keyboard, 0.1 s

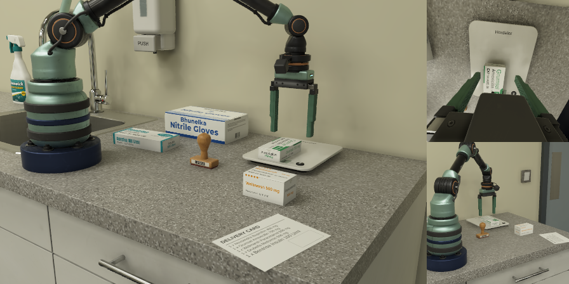R 183 235 979, 0 100 0, 81 0 -58, 80. Camera 308, 0 26 96, 100 0 0

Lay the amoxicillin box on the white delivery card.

> a3 f10 s4
